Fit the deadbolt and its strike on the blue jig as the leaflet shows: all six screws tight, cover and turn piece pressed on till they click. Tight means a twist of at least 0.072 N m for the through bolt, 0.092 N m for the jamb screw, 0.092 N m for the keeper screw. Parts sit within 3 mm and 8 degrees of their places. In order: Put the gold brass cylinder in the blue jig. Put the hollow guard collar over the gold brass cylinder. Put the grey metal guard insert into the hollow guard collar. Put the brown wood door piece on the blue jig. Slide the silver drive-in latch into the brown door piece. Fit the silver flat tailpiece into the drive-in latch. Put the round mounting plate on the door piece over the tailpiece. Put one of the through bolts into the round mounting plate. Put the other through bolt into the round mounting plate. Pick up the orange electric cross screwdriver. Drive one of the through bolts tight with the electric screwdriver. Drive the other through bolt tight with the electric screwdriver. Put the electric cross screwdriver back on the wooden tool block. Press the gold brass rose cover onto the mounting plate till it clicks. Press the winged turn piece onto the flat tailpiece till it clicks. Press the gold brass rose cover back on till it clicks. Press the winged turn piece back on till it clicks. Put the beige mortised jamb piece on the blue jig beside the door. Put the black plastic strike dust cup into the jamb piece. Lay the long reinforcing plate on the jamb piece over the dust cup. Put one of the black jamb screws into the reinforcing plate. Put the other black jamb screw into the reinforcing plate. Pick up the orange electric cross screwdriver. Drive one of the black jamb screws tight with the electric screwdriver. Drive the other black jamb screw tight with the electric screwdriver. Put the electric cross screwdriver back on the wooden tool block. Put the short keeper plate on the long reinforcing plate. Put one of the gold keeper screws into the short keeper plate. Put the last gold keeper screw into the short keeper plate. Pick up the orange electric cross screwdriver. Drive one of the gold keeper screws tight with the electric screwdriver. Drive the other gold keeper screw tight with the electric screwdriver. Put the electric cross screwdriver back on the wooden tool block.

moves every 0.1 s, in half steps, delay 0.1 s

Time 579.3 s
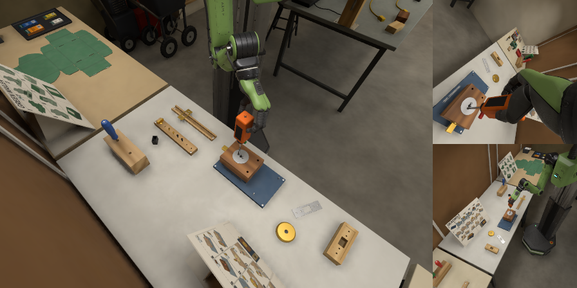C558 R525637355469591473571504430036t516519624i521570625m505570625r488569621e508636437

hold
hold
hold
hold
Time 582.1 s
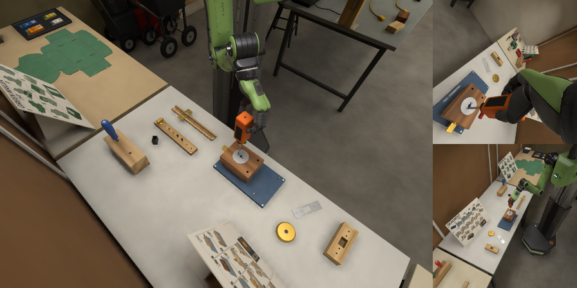C558 R525637355469591474571504430036t516519624i521570625m505570625r488569621e508636437

hold
hold
hold
hold
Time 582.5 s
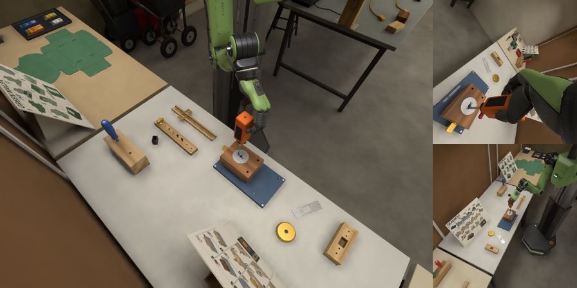C558 R525638355469591474571504430036t516519624i521570625m505570625r488569621e508636437

hold
hold
hold
hold
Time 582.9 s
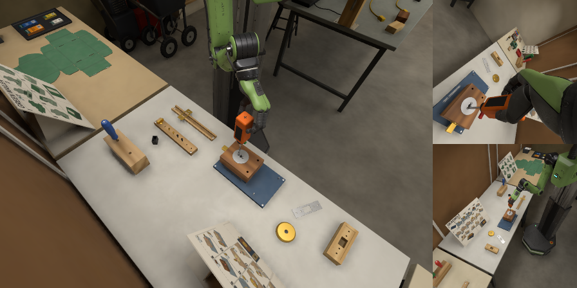C558 R525638355469591474571504430036t516519624i521570625m505570625r488569621e508636437

hold
hold
hold
hold
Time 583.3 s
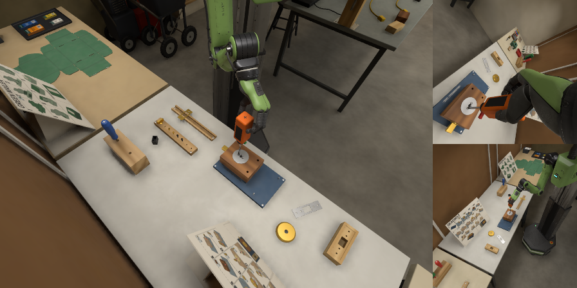C558 R525638355469591474571504430036t516519624i521570625m505570625r488569621e508636437

hold
hold
hold
hold
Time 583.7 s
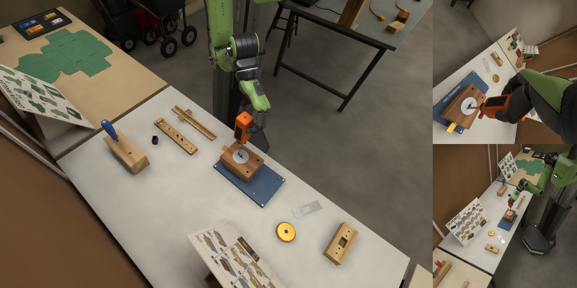C558 R525638355469591474571504430036t516519624i521570625m505570625r488569621e508636437

hold
hold
hold
R499504498
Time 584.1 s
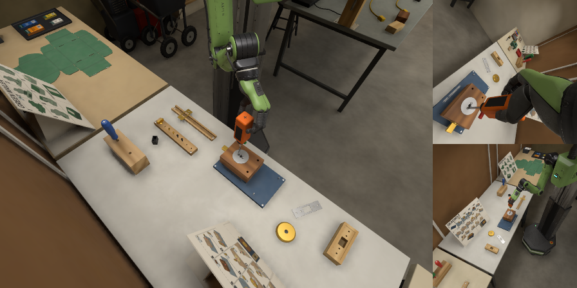C558 R525638355469591474571504430036t516519624i521570625m505570625r488570621e508636437

hold
Rt505537487
R498506501
hold
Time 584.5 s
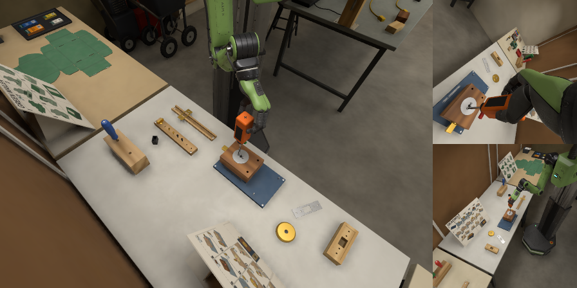C558 R525637355469591473571504430036t516519624i521570625m505570625r488570621e508636437

hold
hold
hold
hold
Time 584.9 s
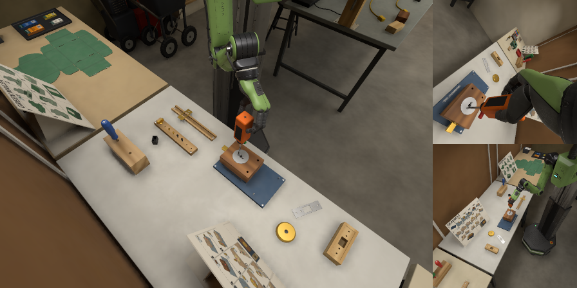C558 R525637355469591473571504430036t516519624i521570625m505570625r488569621e507636437

hold
hold
R499504498
hold
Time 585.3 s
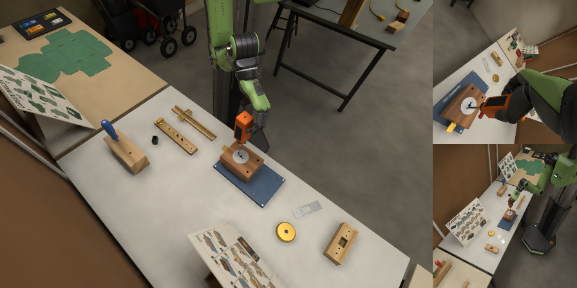C558 R525637355469591473571504430036t516519624i521570625m505570625r488569621e507636437

hold
hold
R500506500
hold
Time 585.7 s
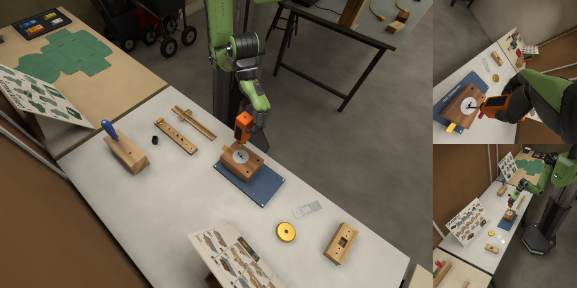C558 R525637354469591474571504430036t516519624i521570625m505570625r488569621e507636437

hold
hold
hold
hold
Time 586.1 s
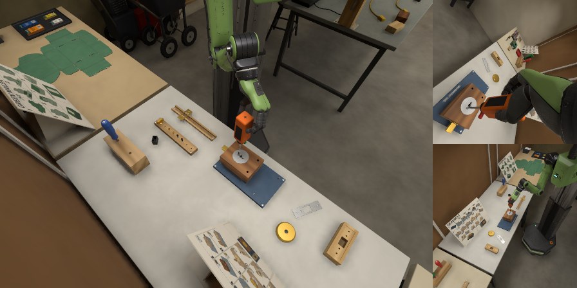C558 R525638355469591473571504430036t516519624i521570625m505570625r488569621e507636437

Rt502537487r501497500
hold
hold
hold
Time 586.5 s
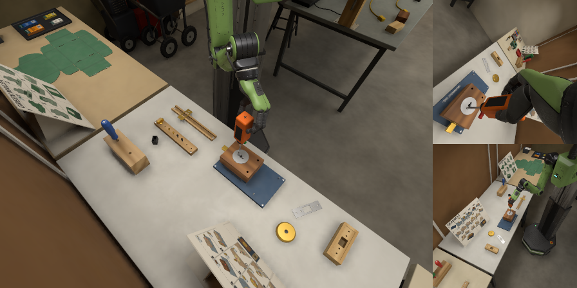C558 R525638355469591473571504430036t516519624i521570625m505570625r488570621e507636437

hold
hold
hold
hold
